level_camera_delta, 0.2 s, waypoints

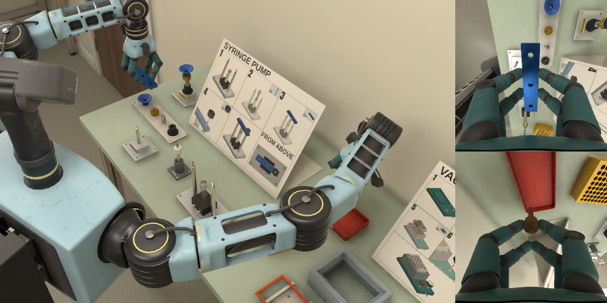R 302 921 863, -15 93 34, -91 0 -41, 16, tips 19 -16 130, 19 16 131, -19 6 127, -19 -5 127. L -237 828 1148, 0 100 0, 81 0 59, 18, tips 19 16 130, 19 -18 131, -19 -17 131, -19 17 131. Base. Camera 1069, 0 70 71, 100 0 0

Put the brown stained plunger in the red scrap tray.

R493530509500499499485t500516493i500474487m500486493r500514492 L500500500500499500485t500484494i500525488m500525488r500477490 B500500500
